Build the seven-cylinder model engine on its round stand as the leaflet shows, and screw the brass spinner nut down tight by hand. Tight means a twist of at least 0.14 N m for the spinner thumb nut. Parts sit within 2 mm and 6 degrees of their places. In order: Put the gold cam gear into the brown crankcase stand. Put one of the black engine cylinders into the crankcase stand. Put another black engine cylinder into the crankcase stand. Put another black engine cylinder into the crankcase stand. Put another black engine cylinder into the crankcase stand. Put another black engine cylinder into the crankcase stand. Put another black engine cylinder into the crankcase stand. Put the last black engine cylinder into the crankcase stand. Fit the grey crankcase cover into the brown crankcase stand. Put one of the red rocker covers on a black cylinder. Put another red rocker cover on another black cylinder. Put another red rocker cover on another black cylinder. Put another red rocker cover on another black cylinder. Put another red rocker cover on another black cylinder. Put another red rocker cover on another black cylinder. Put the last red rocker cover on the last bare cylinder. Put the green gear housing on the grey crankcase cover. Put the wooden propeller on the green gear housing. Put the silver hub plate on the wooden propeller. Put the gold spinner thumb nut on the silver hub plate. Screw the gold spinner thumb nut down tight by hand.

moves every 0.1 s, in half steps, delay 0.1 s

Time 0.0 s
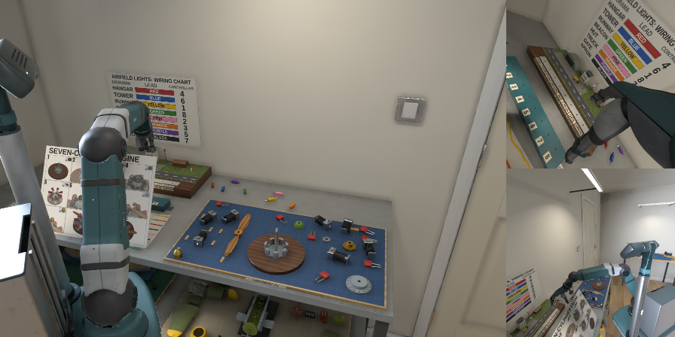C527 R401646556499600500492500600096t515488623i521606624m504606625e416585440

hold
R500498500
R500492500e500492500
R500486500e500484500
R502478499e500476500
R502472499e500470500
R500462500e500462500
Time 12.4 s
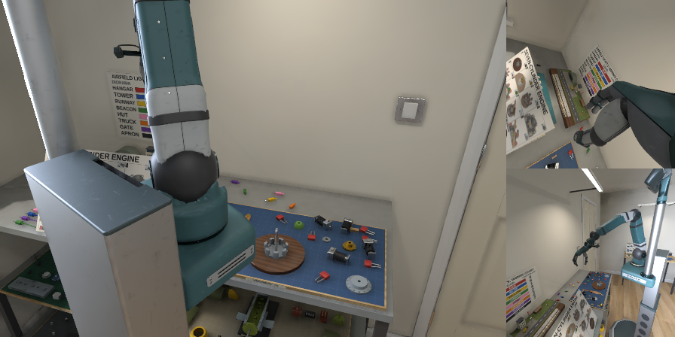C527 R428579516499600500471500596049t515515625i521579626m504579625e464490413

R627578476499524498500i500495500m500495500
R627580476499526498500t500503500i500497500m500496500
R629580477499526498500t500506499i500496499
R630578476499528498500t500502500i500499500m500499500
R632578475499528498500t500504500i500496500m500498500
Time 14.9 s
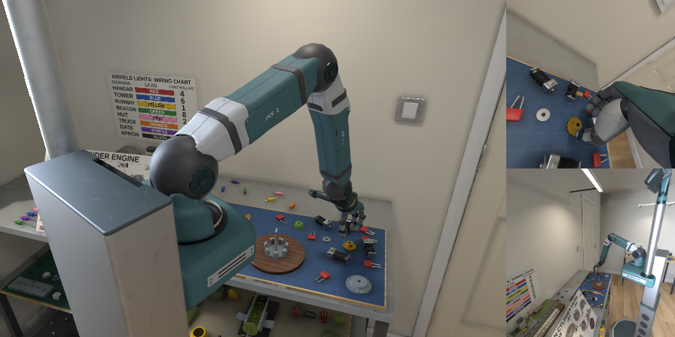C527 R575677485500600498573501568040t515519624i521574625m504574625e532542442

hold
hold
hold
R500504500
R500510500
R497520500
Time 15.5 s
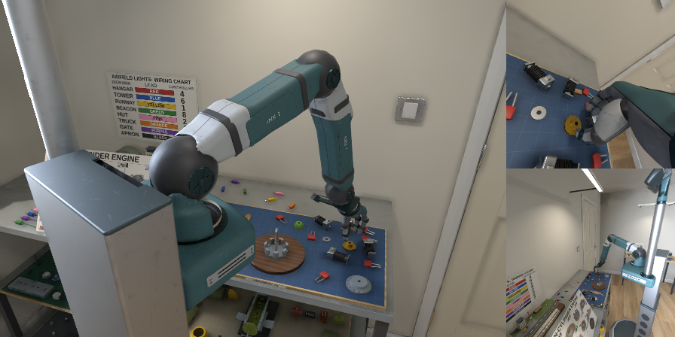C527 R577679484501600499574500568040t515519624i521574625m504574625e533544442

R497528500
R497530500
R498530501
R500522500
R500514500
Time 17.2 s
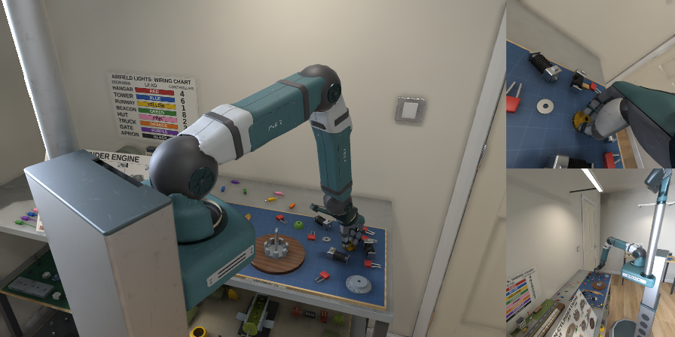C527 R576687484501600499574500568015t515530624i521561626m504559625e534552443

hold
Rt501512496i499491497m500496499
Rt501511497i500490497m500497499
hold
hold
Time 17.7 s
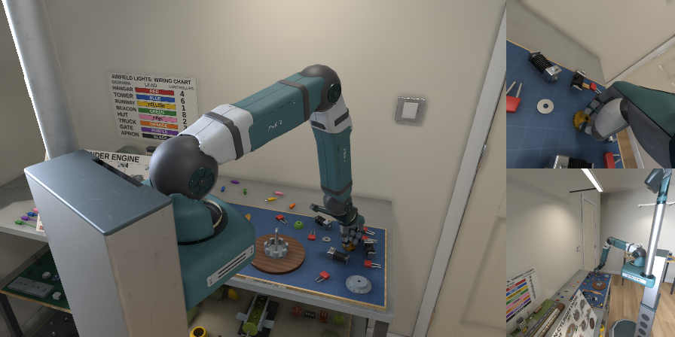C527 R576687484501600499574500568011t515533623i521561625m504558624e534552443

hold
R500494500
R499486498
R492474499500500500500
R482466497500498500500
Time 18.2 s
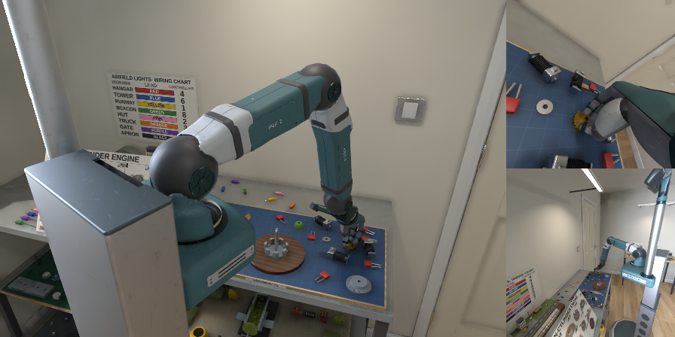C527 R576687484501600499574500568011t515532624i522560625m504557624e534551443

R465458495500496500500
R451456494500494500500
R434458492500492500500
R421462489500490500500
R412464487500488500500
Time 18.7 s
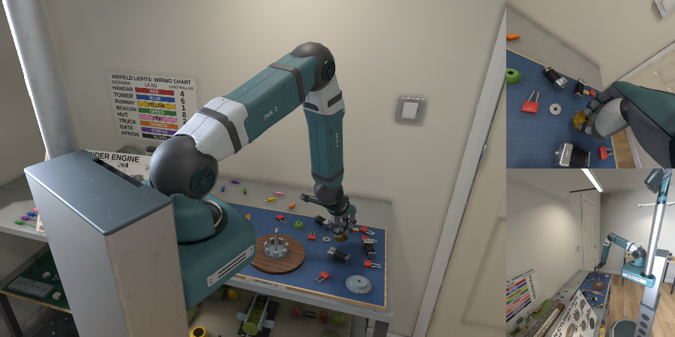C527 R566676483502600499571500571011t515532624i522560625m504557624e529539443

R409466487498488501500
R407468488498486501500
R407468491498486501500
R409468489500484500500
R409468489500484500500
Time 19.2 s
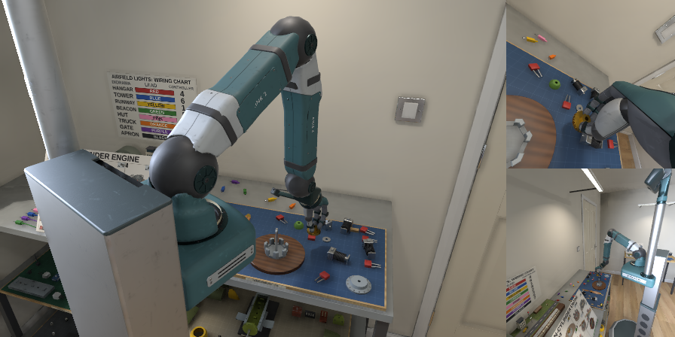C527 R546668480502600499563500578011t515532624i522560625m504557624e519528445

R410470488498484501500
R414474490500484503500
R427482493501486502500
R442488496500488500500
R462494498498492501500
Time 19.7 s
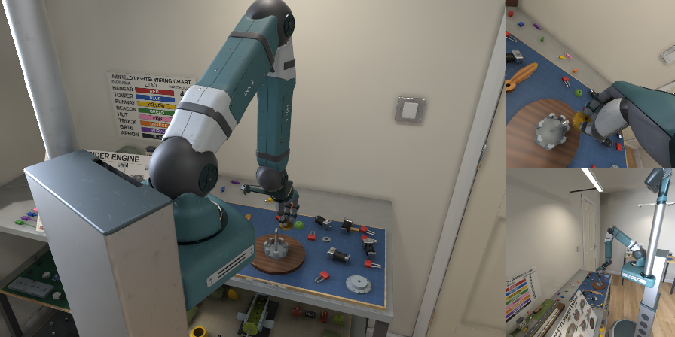C527 R523660476502600500551499586011t515532624i522560625m504557624e508520446

R477500498498496501500
R490502500
Rt503512497i499490497
R498500501500500500500
hold
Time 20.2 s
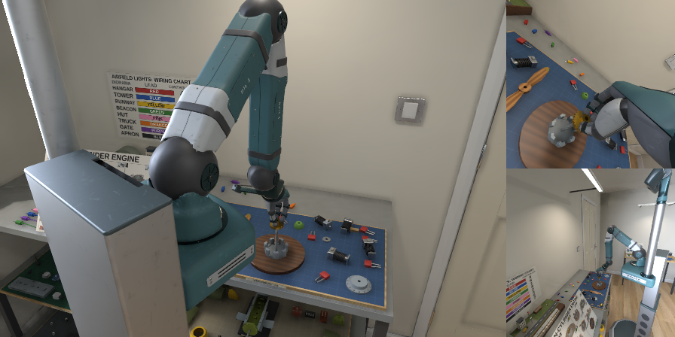C527 R517660476501600499547500588011t515532624i522560626m504557624e505519447

hold
R500506500
R498514501502498499500
R498514501
R500508500
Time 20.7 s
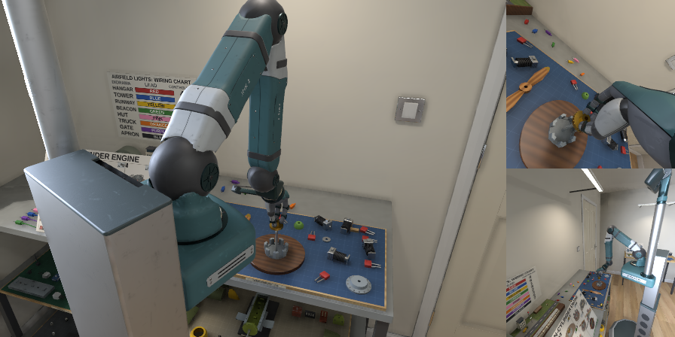C527 R517661476502600499547500588011t516533624i522560626m504557624e505520448

R500504500
R503504500
hold
R503502500
R500504500
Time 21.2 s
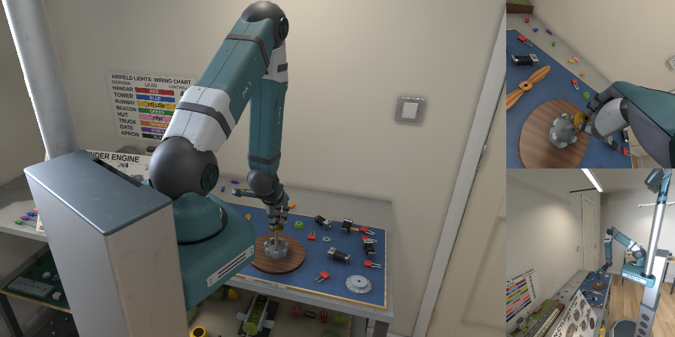C527 R517663476502600500546499589011t516533624i522560626m504557624e506522449

R499506498
hold
hold
R500500500
hold
hold
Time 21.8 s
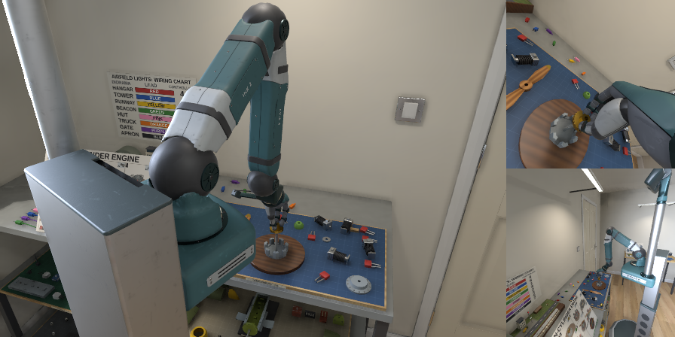C527 R517663476502600500546499589011t516533624i522560626m504557624e506523450

R500504500498500501500
R499510498t501511497i499489496m500499500
R499520498
R500530500
R500536500498500501500
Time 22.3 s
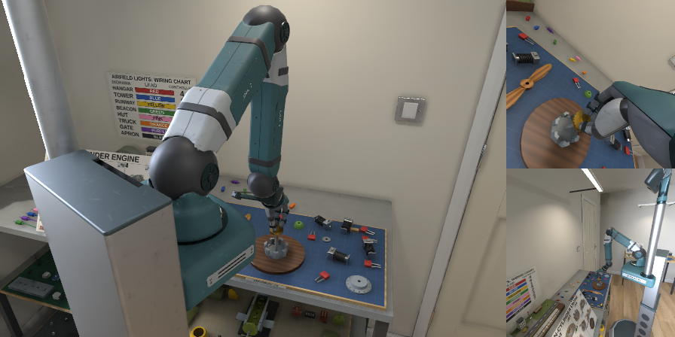C527 R517665476502600499546500589011t515533624i522560626m504558625e507525451

R500540500t502511497i499490497m500497499
R499538498t503511497
R499538498
R499540498
R499538498
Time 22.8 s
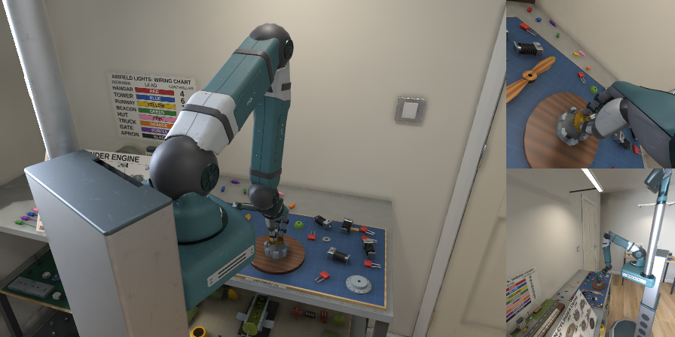C527 R517675476501600498547501588011t514533624i521560626m504558625e509534455

R499534498
R499528498502500499500
R500520500
R500512500
R500506500
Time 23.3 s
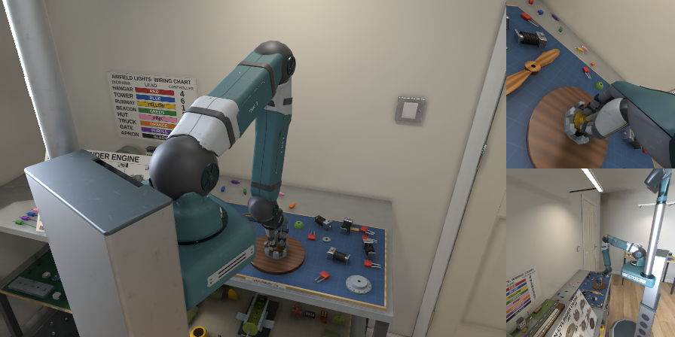C527 R517683476502600499547500588011t514533624i521560626m504557625e511543458

hold
hold
Rt502506498i499494498m500498499
Rt500501500i500501500m500500501
Rt500498500i500502500m500502500
Rt500496500i500504500m500505500
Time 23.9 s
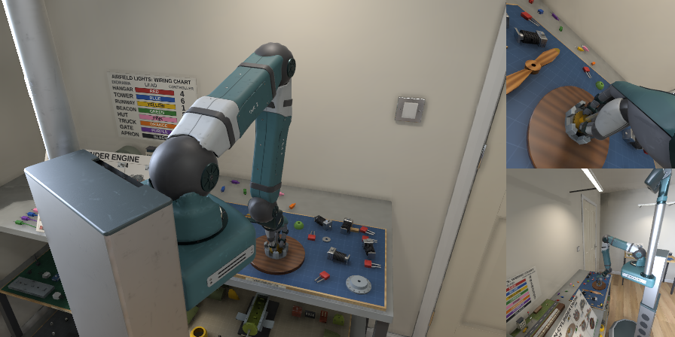C527 R517683476502600499547500588012t514532624i521560626m503558625e511543459

Rt501494500i500508500m500509500
R500502500i500508500m501510500
Rt501498500i500507500m501511501
Ri500502499m501510501
R501498504i500501500m501510502
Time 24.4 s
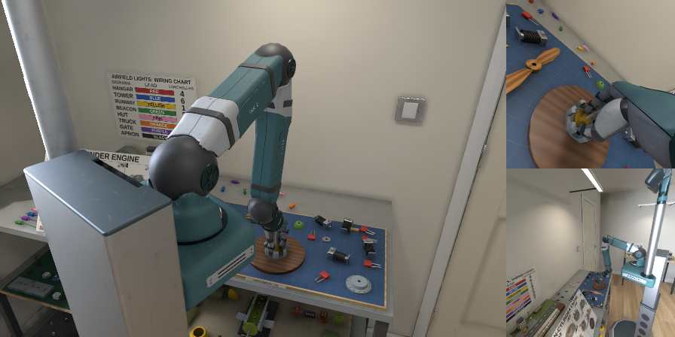C527 R517684476502600499547500588022t516528624i521567625m504562623e511543459

R501490504m501510502
R499478506t499497501m501509503
R498462504t499500500m500505501
R498446501t500505499i500497500m500498500
R499436498t500510498i499495499m500494499
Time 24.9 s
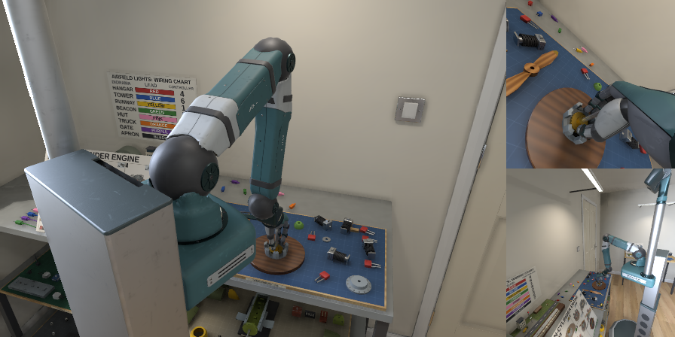C527 R517681476502600499547500588029t515526625i521569625m505572626e511539457

R504434499497500500500t501512497i499493498m500493498
R516438500494502502500t500498501i500499500m499500500
R537456498487504503500t499492502i500503501m500499501
R566476498477504506500t499491502
R596498497463504512500m500498500
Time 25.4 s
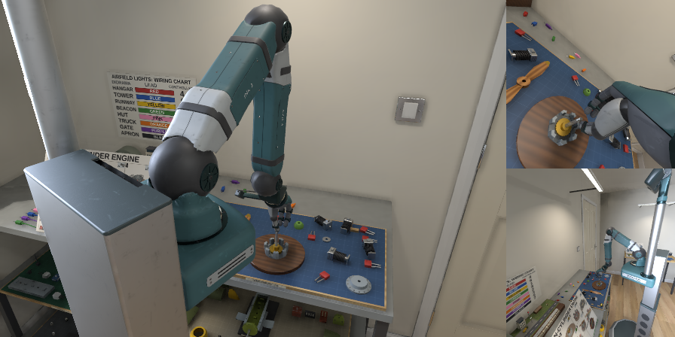C527 R520664476501600495548504588020t515531624i521565625m504569625e508523448

R624514494456506518500
R639526490455504524500
R642532487456502528500
R629534487462500529500
R606534488472498526500
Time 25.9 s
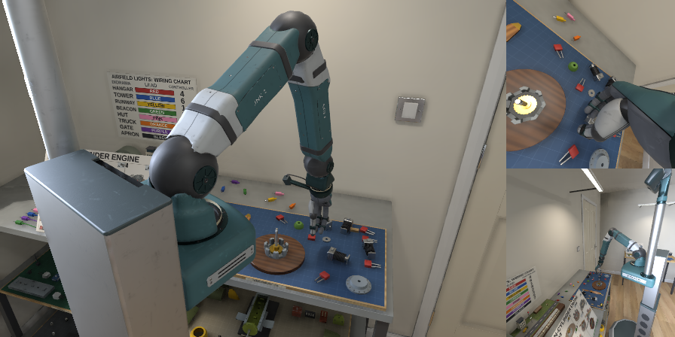C527 R546667473486592464547538580025t515527625i521567625m504567625e522528442

R573530492483498517500
R540524495490498510500
R516516497
R506508501
hold
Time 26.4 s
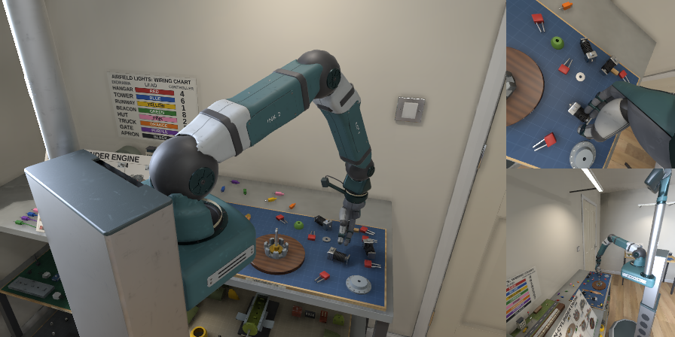C527 R566674471472580447538560570025t515527625i521567625m504567625e533545441

R500500500500500500500
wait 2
Rt500499500i500502500
Rt500491501i499512502m500492494
Rt500477502i497522502m501481478
Rt501470500i496532499m502479463
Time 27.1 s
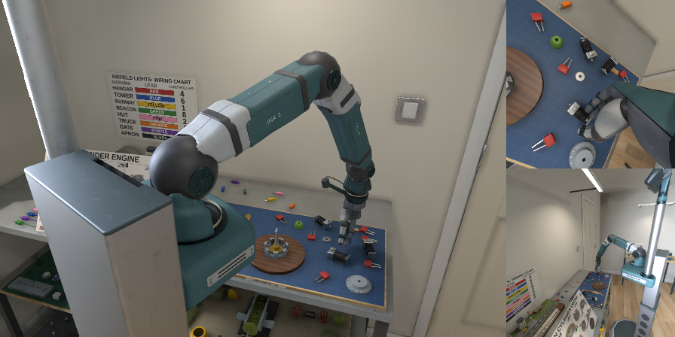C527 R566675471472580447538560570030t515522625i520574627m504562622e533545441

Rt501471497i496527496m501488460
Rt501480496i498517496m500495475
Ri498507498m501499487
Rt500495499m501499494
hold
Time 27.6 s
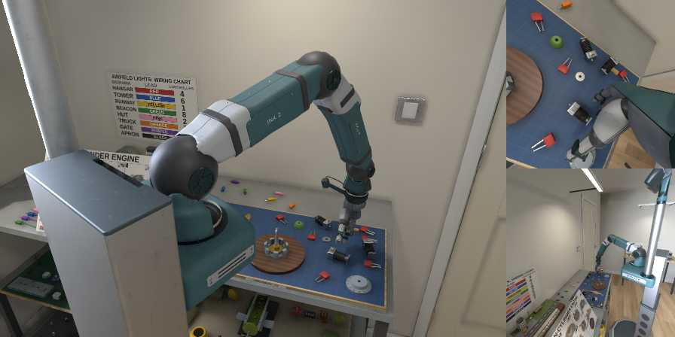C527 R566675471472580447538560570071t516488623i516606624m506544577e533545441

hold
Rt500517502i500489502
Rt500512502
Rt500512501i500487501
Rt500509500i500489500
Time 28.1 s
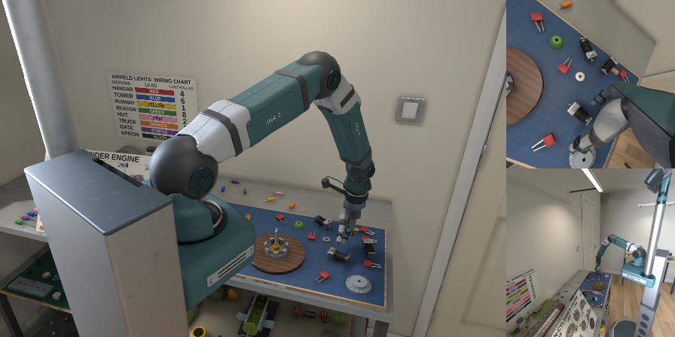C527 R566675471472580447538560570055t516500625i515595626m507544575e533545442

Rt500509500i500490500
Rt500510500i500489500
Rt500509500i500489500
Rt500508500i500489500
Rt500509500i500495500
